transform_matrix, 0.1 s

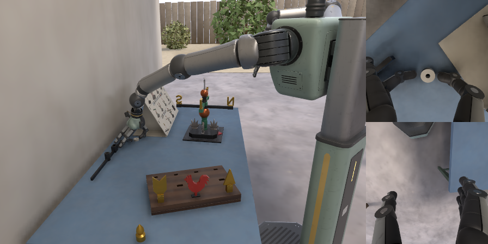R 459 -372 273, 0 0 -100, 76 65 0, 126, tips 0 -75 145, 23 74 147, 0 74 147, -23 74 147. L 727 390 1, 20 1 -98, -1 -100 -1, 39, tips 0 29 129, 23 -103 129, 0 -27 130, -23 -103 128. Base. Camera -440 1050 609, 71 -60 -36, -65 -76 -2
right matrix: -0.645 0.764 -0.001 0.459 0.764 0.645 -0.002 -0.372 -0.001 -0.001 -1.000 0.273; gripper: 0.126; thumb: 0.000 -0.075 0.145; index: 0.023 0.074 0.147; middle: 0.000 0.074 0.147; ring: -0.023 0.074 0.147
left matrix: 0.979 -0.007 0.204 0.727 -0.009 -1.000 0.006 0.390 0.204 -0.007 -0.979 0.001; gripper: 0.039; thumb: 0.000 0.029 0.129; index: 0.023 -0.103 0.129; middle: 0.000 -0.027 0.130; ring: -0.023 -0.103 0.128
base: 0.000 0.000 0.000

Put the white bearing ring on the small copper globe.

right matrix: -0.645 0.764 -0.001 0.459 0.764 0.645 -0.002 -0.372 -0.001 -0.002 -1.000 0.273
left matrix: 0.979 -0.008 0.205 0.727 -0.009 -1.000 0.003 0.389 0.205 -0.005 -0.979 0.000; thumb: 0.000 0.030 0.129; middle: 0.000 -0.028 0.131; ring: -0.023 -0.103 0.129
